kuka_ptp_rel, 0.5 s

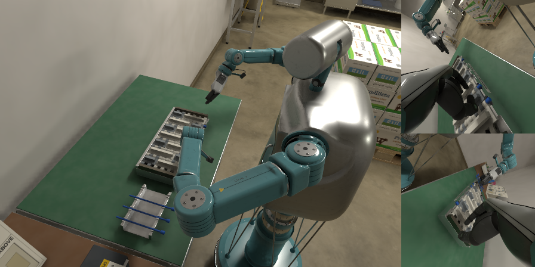R joints 37 72 -35 119 94 -54 -66, 441 -268 124, 42 0 -91, 0 100 0, 11, tips 16 29 124, 15 65 126, 6 44 74. L joints 83 46 -91 121 71 -46 -17, 423 73 101, 28 0 -96, 0 100 0, 9, tips 18 -30 106, 18 -64 107, 6 -43 74. Torso joints 315. Base. Camera 208 812 911, 17 -72 -67, -95 -30 8

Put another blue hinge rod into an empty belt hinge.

R: GRIP(10.9)
L: PTP_REL {A1 -1.70, A2 7.33, A3 5.15, A4 -20.99, A5 34.18, A6 -11.85, A7 -35.25}
L: GRIP(8.8)
